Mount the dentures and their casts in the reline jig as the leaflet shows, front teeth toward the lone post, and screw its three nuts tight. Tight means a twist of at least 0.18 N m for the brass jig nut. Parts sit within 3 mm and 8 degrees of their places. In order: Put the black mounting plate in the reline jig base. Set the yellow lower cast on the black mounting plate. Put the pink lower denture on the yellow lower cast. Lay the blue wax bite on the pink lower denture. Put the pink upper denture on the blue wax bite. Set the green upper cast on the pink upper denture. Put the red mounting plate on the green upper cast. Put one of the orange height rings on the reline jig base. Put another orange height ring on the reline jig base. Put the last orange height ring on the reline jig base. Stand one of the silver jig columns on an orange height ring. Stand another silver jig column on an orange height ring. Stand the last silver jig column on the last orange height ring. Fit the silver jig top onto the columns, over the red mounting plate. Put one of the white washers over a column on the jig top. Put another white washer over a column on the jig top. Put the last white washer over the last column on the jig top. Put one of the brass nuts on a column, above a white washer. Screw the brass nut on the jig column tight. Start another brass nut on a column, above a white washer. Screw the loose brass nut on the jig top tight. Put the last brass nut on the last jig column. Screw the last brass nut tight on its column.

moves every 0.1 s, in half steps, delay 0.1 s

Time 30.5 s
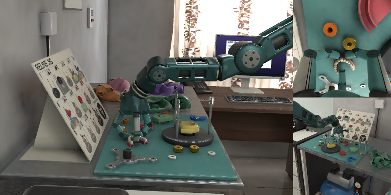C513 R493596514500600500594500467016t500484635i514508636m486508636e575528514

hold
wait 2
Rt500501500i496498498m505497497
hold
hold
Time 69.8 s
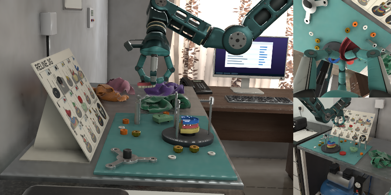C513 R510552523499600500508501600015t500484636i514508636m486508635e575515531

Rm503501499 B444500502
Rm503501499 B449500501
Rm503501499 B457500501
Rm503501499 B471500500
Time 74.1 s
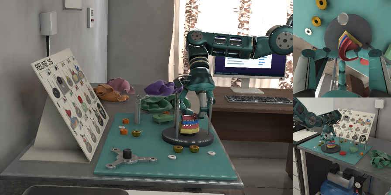C513 R543577521500600500489500599025t500479636i518511635m482510636e606515530

Ri503502501m496502501
hold
Rt500500501
R500498502
R496472508500506500500
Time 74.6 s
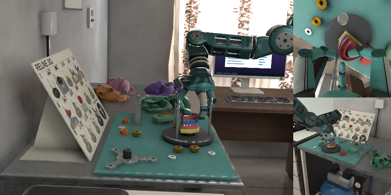C513 R543577521500600500489500599035t500474636i522513636m477513637e606515530

R490438516502512500500
R486412520502536500500
R486402522500564500500
R490416522498574500500
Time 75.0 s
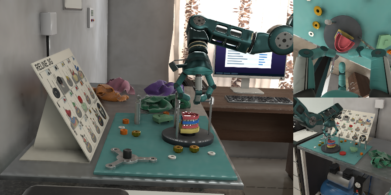C513 R541563525500600501509499600035t500474637i522513636m477513637e606515531

R492438518498570500500
R494466510498546500500
R496488504500518500500
hold
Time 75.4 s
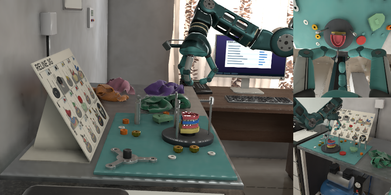C513 R539552528500600499548501588035t500474637i522513636m477513637e609516532

hold
hold
Rt500495504i504503505m496502504
Rt500481513i518510514m483510514
Rt500464516i536521517m464521517
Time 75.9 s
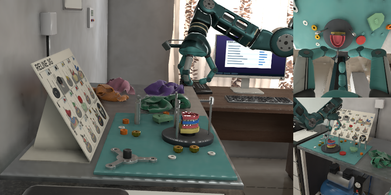C513 R539552528500600500548500588037t500473638i523513637m477513637e608516532

Rt500454512i543525512m457525512
Rt500464504i530518503m470518503
Rt500476499i519511498m481511498
Rt500489498
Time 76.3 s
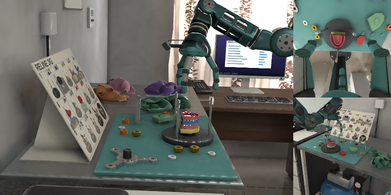C513 R539552528500600500548500588132t500427654i565538655m435538655e608516532

hold
hold
R486500526500516500500t500503500i499499500m501499500
R471498554500532500500t500512500i494496500m507496500
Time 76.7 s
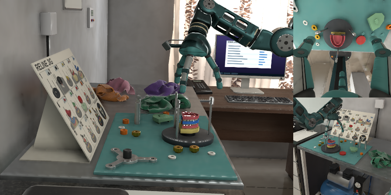C513 R539552528500600500548500588148t500416652i573542653m427542653e608516532

R459498573500542500500t500513500i490494500m510494500
R453498583500546500500t500510500i490494500m509495500
R451498587500548502500t500506500i491495500m509495500
R451496585500546502500t500504500i491495500m509495500
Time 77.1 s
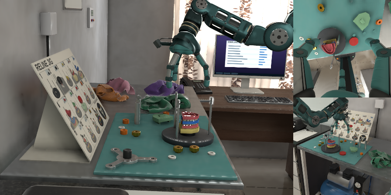C513 R531552542501600500571500570128t500429653i563537653m436537653e604512538

R453496585502546500500t500504500i491495500m509495500
R453496583502546500500t500505500i491495500m509495500
R459498571502538502500t500507500i491495500m509495500
R469498556502528502500t500508500i490494500m509495500
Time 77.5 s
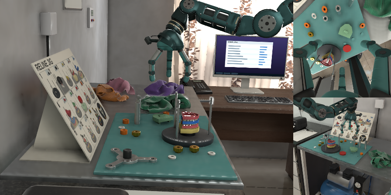C513 R521551561501600500591499542109t500434653i553531653m446531653e598501546

R482498532502516502500t500508500i491495500m510494500
Rt500508500i496498500m504498500
Rt500508500i496498500m504498500
Rt500508500
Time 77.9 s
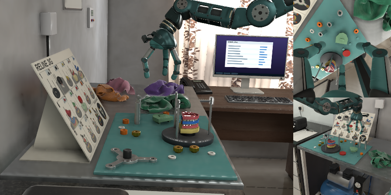C513 R517551569500600500596500529087t500444653i543525653m457525653e594495549

Rt500500499i493496499m507496499
Rt500509498i483490496m518490496
R500504500t500503499i497498499m503498499
R500514500t500502501i505503501m495503501e500514500
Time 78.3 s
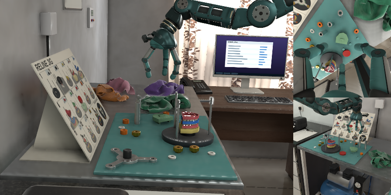C513 R517551568500600501596500529073t500450652i536521652m463521652e595495549

R500528500t500498501e500530500
R500542500e500542500
R500550500m498501500e500544500
R500554500e500542500
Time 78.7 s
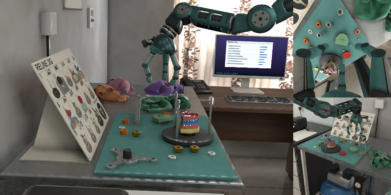C513 R517557568500600501596500529078t500452652i541523653m459524653e595501549

R500546500e500540500
R500538500e500540500
R500538500e500540500
R500538500e500540500
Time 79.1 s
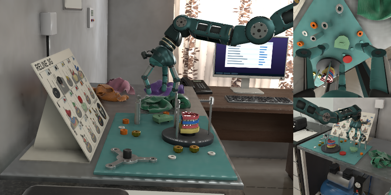C513 R517567568500600501596500529078t500452652i541524653m459524653e595510549

R500538500e500542500
R500540500e500542500
R500542500e500542500
R500534500e500542500
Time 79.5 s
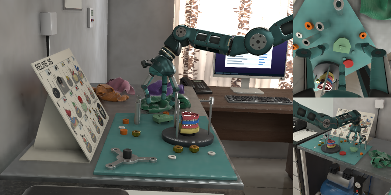C513 R517576568500600501596500529078t500452652i541524653m459524653e595519549

R500522500e500536500
hold
hold
hold
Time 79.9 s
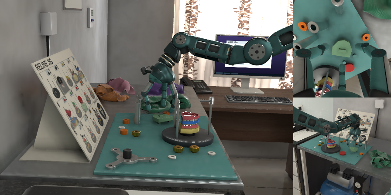C513 R517581568500600501596500529078t500452652i541524653m459524653e595526549

hold
R502522498500502500500
R504544498500504500500
R504550498
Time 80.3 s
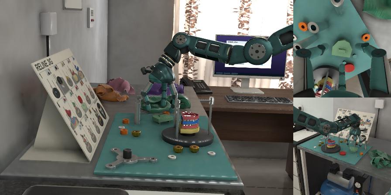C513 R517582568500600501596500529078t500452652i541524653m459524653e595526549

R502542500
R500526500
hold
hold
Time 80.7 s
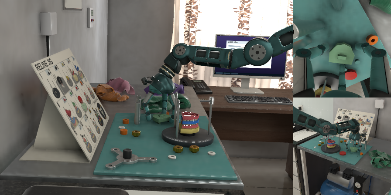C513 R517591568500600501596500528078t500452652i541524653m459524653e595526549

hold
R500500500500502500500t500506500i495497500m505497500
R498500500t500511500i490494500m510494500
Rt500512500i489494500m510494500
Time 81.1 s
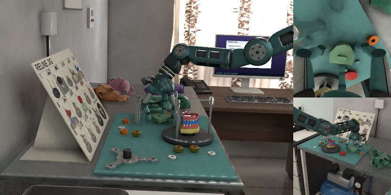C513 R517591568500600501596500527074t500455653i539523653m461523653e595526549

Rt500511500i490494500m510494500
Rt500504499i495497498m505497498
Rt500508497i489494496m510494496
Rt500513495i483490493m516491493
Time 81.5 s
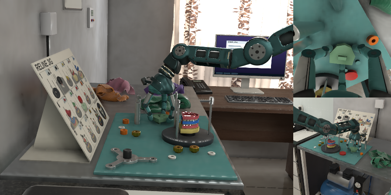C513 R517591568500600501596500527058t500463653i532519653m468519653e595526549

Rm516491495
hold
hold
hold
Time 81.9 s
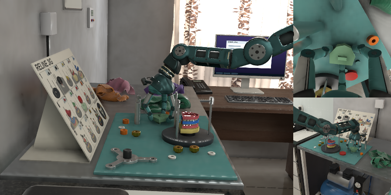C513 R517591568500600501596500527056t500464652i532518652m469518652e595526549

hold
R500498500
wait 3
R500496500
R500486500e500486500
R500470500e500470500
R500456500e502462500
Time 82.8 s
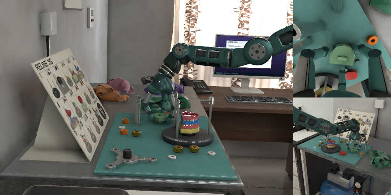C513 R517590568500600501596500527056t500464652i532518652m469518652e595525549

R502446500e502464500
R502452500e502464500
R500462500e500462500
R500464500e500462500
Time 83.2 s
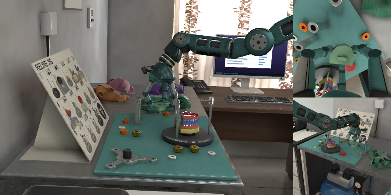C513 R517579568500600501596500527056t500464652i532518652m469518652e595517549

R500460500e500462500
R500460500e500462500
R502462498e500462500
R502462498e500460500
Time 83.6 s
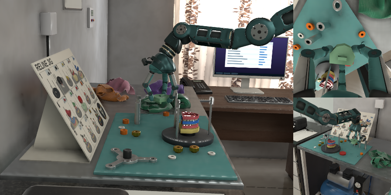C513 R517571568500600501596500527056t500464652i532518652m469518652e595509549

R500460500e500458500
R500460500e500458502
R500468500e500456502
R500484500e498468502
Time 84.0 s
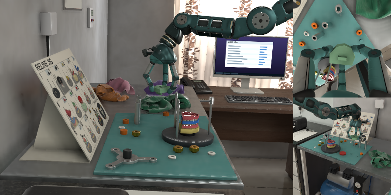C513 R517563568500600501596500527056t500464652i532518652m469518652e595500549

Re500488502
hold
hold
hold
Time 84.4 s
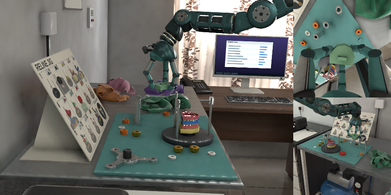C513 R517561568500600501596500527056t500464652i532518652m469518652e595496549

R500496502502496500500
R500496510520476500500
R498496520540454497500
R492494524552436495500
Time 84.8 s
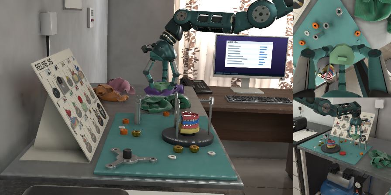C513 R517561569500600507594498534056t500464652i532518652m469518652e595496548

R484486524558424495500
R478478520560420495500
R472474512560418493500
R466468502558418491500
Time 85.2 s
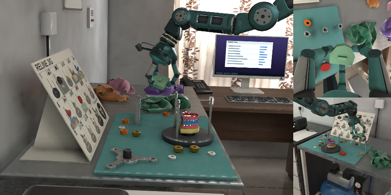C513 R513558576489589544565473571056t500464652i532518652m469518652e594498543

R464468490556418489500
R462466479554416487500
R462468469552416483500
R463472457550416481500
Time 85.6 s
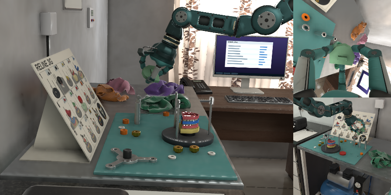C513 R505551575460567562513437577056t500464652i532518652m469518652e594501537

R467476448548416479500
R475480438546416477500
R483486434546416475500
R493494426544414471500
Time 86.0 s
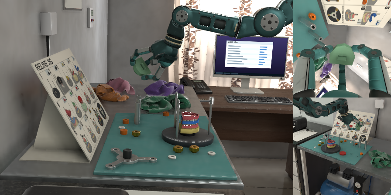C513 R497545564433555549462417541056t500464652i532518652m469518652e595502532

R503500424542414469500
R515508422540416465500
R527514424539416461500
R541518429539418457500
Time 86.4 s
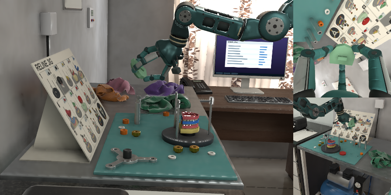C513 R497545547423561519436426480056t500464652i532518652m469518652e596505527

R553520433537420455500
R565518439533420452500
R577514449531422446500
R589510459529424442500
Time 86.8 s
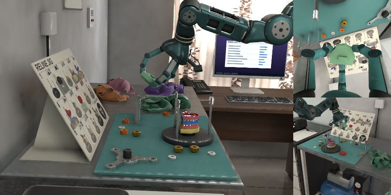C513 R509550532443582497446460426056t500464652i532518652m469518652e598507521

R598510467527430440500
R592526479521452444500
R578546487513482452500
R552560491506516468500
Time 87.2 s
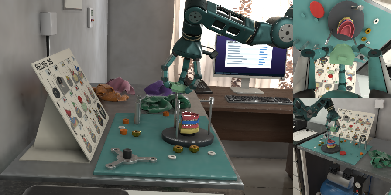C513 R530554524485599496479493403056t500464652i532518652m469518652e599508516

R524558496502540484500
R508536498502532494500
hold
hold
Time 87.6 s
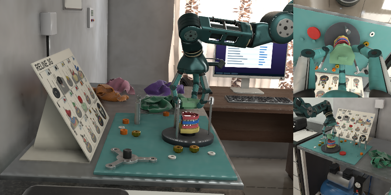C513 R537565523500600500461500408056t500464652i532518652m469518652e596505514

hold
hold
R502514502
R502530502500502500500
